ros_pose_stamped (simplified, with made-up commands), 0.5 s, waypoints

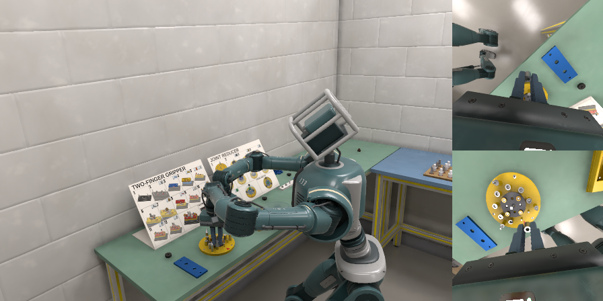R 441 9 112, -1 -1 -100, -72 -69 2, 13. L 433 167 129, 0 0 -100, 100 4 0, 13. Base. Camera 81 1265 861, 25 -92 -31, -97 -24 -6
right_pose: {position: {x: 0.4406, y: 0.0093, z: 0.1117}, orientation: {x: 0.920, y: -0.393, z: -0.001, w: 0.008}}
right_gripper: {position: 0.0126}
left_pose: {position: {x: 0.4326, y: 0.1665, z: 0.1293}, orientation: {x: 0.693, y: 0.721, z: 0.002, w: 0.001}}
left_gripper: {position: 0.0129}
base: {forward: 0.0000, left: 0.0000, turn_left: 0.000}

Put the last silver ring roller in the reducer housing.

right_pose: {position: {x: 0.4481, y: 0.0313, z: 0.0593}, orientation: {x: 0.920, y: -0.391, z: 0.001, w: 0.003}}
right_gripper: {position: 0.0000}
left_pose: {position: {x: 0.4318, y: 0.1694, z: 0.1293}, orientation: {x: 0.693, y: 0.721, z: 0.003, w: -0.001}}
left_gripper: {position: 0.0000}
base: {forward: -0.0001, left: 0.0000, turn_left: 0.000}
